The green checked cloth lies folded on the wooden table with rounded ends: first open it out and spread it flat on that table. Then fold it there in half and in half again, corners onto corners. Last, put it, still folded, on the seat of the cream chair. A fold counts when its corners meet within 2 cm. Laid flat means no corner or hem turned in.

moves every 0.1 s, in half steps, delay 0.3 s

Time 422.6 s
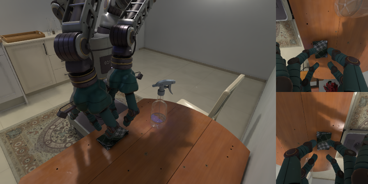C532 R462617366515599505424508564044t500463732i537664707m500535734r463664706e454466451 L478617386496599485570492429045t500538732i537336707m500465734r463336706e507495501

hold
R497504506500504500500t500502500m500499500 L496500510499502499500
R494506508499508499500t500504500m500496500 L490500518496504496500
R490508515499512499500t500504500 L484498529493504496500
R487508518499514499500t500504500m500496500 L483496537493506496500
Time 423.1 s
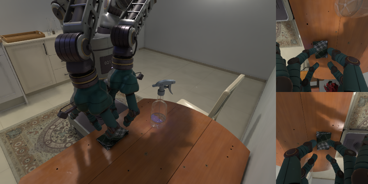C532 R462617366514599506424507565043t500463732i537664707m500535734r463664706e455466451 L478617386495599486569493428045t500538732i537336707m500465734r463336706e507495501

R488510520499516499500t500504500m500496500 L482496539494506494500
R488512517497516500500t500504500m500496500 L483498537494506494500
R488510517499516499500t500504500m500496500 L480498536494506494500
R488510517499516499500t500504500m500496500 L481498538494506494500
R487510518499516499500t500504500m500496500 L481498538494506494500
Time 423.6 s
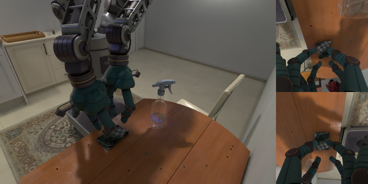C532 R459620369516599503433508574031t500469732i537664707m500528734r463664706e454464453 L474616393500598479565484426045t500538732i537336707m500465734r463336706e509484506

R487510518497516500500t500504500m500496500 L481496535494506494500
R490508515497514500500t500504500m500496500 L484498532497506494500
R493506513500510500500t500504500m500496500 L487498527499504496500e500490506
R496504507500506500500t500504500m500496500 L493500515e506502503
Rt500504500m500496500 L498502507e506508500
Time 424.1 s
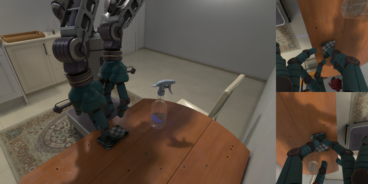C532 R456622372517598500443510582021t500474731i537664707m500523734r463664706e454461454 L470616401504596473561476424045t500538732i537336707m500465734r463336706e508474509

Rt500504500m500496500 Le504508499
Rt500504500m500496500
Rt500504500m500496500
Rt500504500m500496500
Rt500504500m500496500
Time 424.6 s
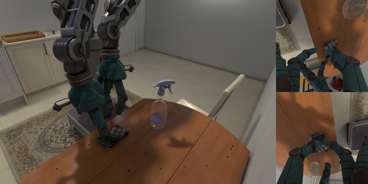C532 R456623373517598499446511584009t500480731i537664707m500517734r463664706e454461455 L469616403505596473560476424045t500538732i537336707m500465734r463336706e508473510

Rt500504500m500496500
Rt500504500m500496500
R501500501503498497500t500493500m500508500
R503500497507494493500t500486500m500514500
R504500490513490487500t500482500m500518500
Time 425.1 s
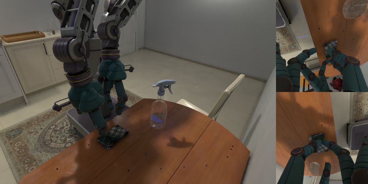C532 R456623373517598499446510584000t500486732i537664707m500512735r463664706e454461455 L469616403505596473560476423045t500538732i537336707m500465734r463336706e508474510

R506498486519488482500t500485500m500515500
R507498485521486479500
R509498483522486476500t500495500
R512500486520486475500
R510500485520486475500
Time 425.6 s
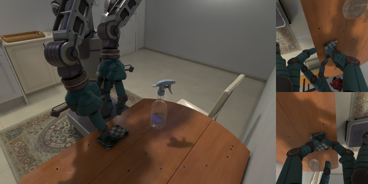C532 R457622371526596512440506580036t500467732i537664707m500532734r463664706e446467444 L469616403505596473560476424045t500538732i537336707m500465734r463336706e508473510

R510500485522486476500
R509498483523486475500
R510500485522488473500 L500500503
R509500483520488475500
R510500487519488476500
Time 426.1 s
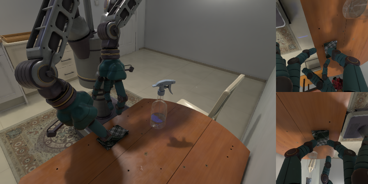C532 R460621368538587532432503573040t500465732i537664707m500533734r463664706e433483428 L469616403505596473560476424045t500538732i537336707m500465734r463336706e508473510

R510502490516490479500
R506502494512496483500
R503500500504500490500
hold
hold
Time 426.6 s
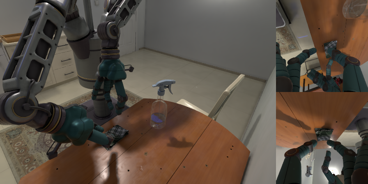C532 R462621364547573551424503565040t500465732i537664707m500533734r463664706e421504417 L469616403505596473560476424045t500538732i537336707m500465734r463336706e508473510

hold
R499500504496504504500t500502500m500498500
R497500508490508513500t500505500m500495500
R497498514484510518500
R496496515481512524500t500504500m500495500
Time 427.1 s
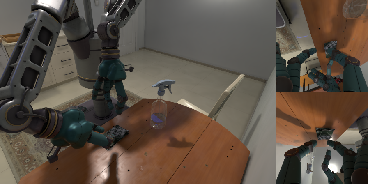C532 R463621364549571551425505566040t500465732i537664707m500533734r463664706e421503417 L469616403505596473560476423045t500538732i537336707m500465734r463336706e508473510

R494498517478514527500t500504500m500495500
R494496517480514528500t500504500m500495500e571424562
R493496518480514528500t500504500m500495500
R494498517480512531500t500504500m500495500
R494500517480512531500t500504500m500495500
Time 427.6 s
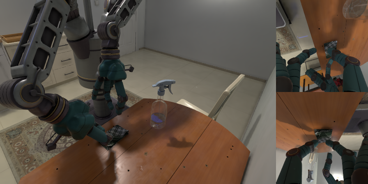C532 R461622367541585533433503575025t500471732i537664707m500525734r463664706e434482428 L469616403505596474560476423045t500538732i537336707m500465734r463336706e508474510

R497500517481514529500t500504500m500495500
R496500515480514528500t500504500m500495500
R496500515480514528500t500504500m500495500
R497500514483512525500t500504500m500495500
R498502513487508521500t500504500m500495500
